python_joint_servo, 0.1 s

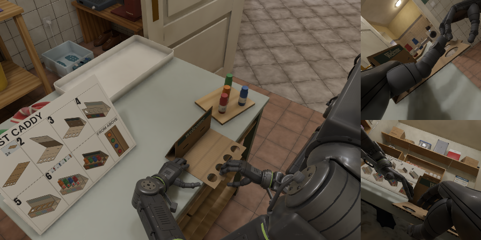R joints 5 33 -86 93 -95 -66 137, 313 -30 9, 69 42 -59, 65 0 76, 39, tips 13 14 104, 18 65 105, 3 66 105, -11 66 102, -23 68 92. L joints 20 28 -42 75 101 -54 -88, 443 62 2, 4 -42 -91, -9 90 -42, 32, tips 93 -46 46, 18 -90 104, 4 -93 105, -11 -94 101, -28 -77 91. Torso joints 834. Base. Camera 128 490 838, 41 -56 -72, -80 -60 1
right.servo_j([0.089, 0.575, -1.501, 1.629, -1.656, -1.158, 2.397])
right.gripper.move(0.039)
right.move_thumb(0.013, 0.014, 0.104)
right.move_index(0.018, 0.065, 0.105)
right.move_middle(0.003, 0.066, 0.105)
right.move_ring(-0.011, 0.066, 0.102)
right.move_little(-0.023, 0.068, 0.092)
left.servo_j([0.352, 0.490, -0.735, 1.308, 1.765, -0.944, -1.543])
left.gripper.move(0.032)
left.move_thumb(0.093, -0.046, 0.046)
left.move_index(0.018, -0.090, 0.104)
left.move_middle(0.004, -0.093, 0.105)
left.move_ring(-0.011, -0.094, 0.101)
left.move_little(-0.028, -0.077, 0.091)
torso.move(0.834)
base.move(0.000, 0.000, 0.000)

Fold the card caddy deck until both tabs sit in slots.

right.servo_j([0.092, 0.571, -1.503, 1.613, -1.664, -1.160, 2.414])
right.gripper.move(0.040)
right.move_thumb(0.012, 0.013, 0.104)
right.move_index(0.018, 0.066, 0.105)
left.servo_j([0.349, 0.489, -0.734, 1.310, 1.763, -0.936, -1.539])
left.gripper.move(0.033)
left.move_index(0.018, -0.092, 0.104)
left.move_ring(-0.010, -0.094, 0.101)
left.move_little(-0.028, -0.078, 0.091)
